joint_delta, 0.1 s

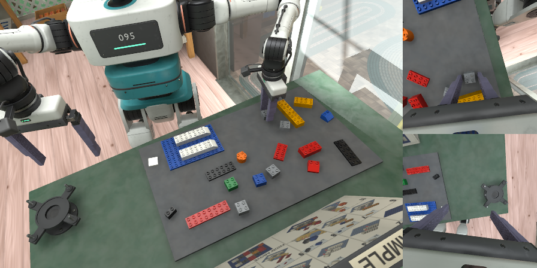R joints 121 29 -103 82 -64 97 -129, 495 -154 237, 0 0 -100, 0 -100 0, 128. L joints 101 102 -105 130 86 -88 -56, 280 421 31, 0 0 -100, -100 -9 0, 48. Torso joints 348. Base. Camera 895 177 718, -64 0 -77, 13 99 -10

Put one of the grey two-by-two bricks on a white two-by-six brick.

L498500499500498503500460 B500500500
